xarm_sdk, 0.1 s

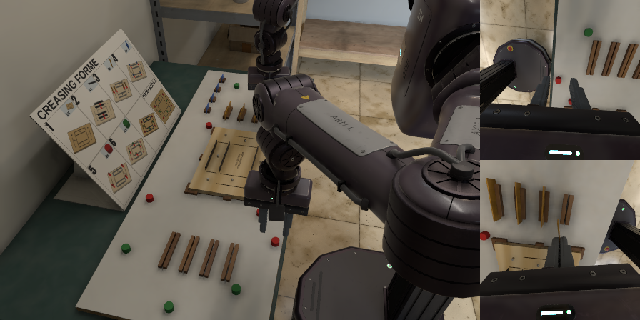R 425 -174 86, 0 0 -100, -98 -22 0, 1. L 334 277 137, 0 0 -100, 100 0 0, 32. Base. Camera 295 738 733, 16 -72 -68, -98 -22 0
right.set_servo_cartesian([425.3, -174.2, 86.2, -179.9, 0.1, -77.5])
right.set_gripper_position(9)
left.set_servo_cartesian([334.3, 277.4, 136.9, 180.0, -0.1, 90.0])
left.set_gripper_position(249)
base.move(0.0, 0.0, 0.0)

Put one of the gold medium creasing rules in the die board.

right.set_servo_cartesian([430.5, -145.9, 86.6, -180.0, 0.0, -69.0])
right.set_gripper_position(1)
left.set_servo_cartesian([334.4, 277.7, 136.7, 179.9, -0.1, 90.0])
base.move(0.0, -0.1, 0.0)
